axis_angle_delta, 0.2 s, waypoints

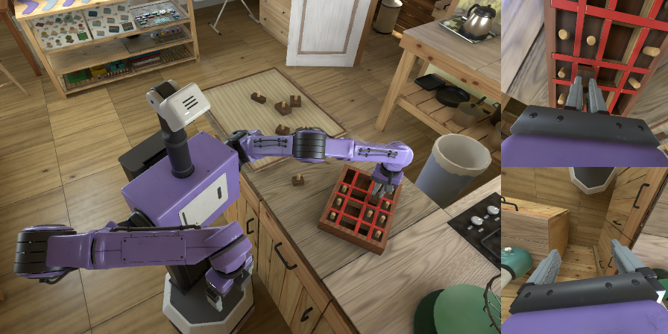R 392 -160 336, 0 0 -100, 0 100 0, 94. L 518 514 114, 0 0 -100, -98 -18 0, 14. Base. Camera 600 -337 1067, -42 50 -75, 77 64 0

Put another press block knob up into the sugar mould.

right position: 0.0 -0.1 -0.1
left position: -0.1 0.2 -1.5; rotation: 0.44 -0.80 0.41 0.1; gripper: 0.9
base: 0.0 0.0 0.0
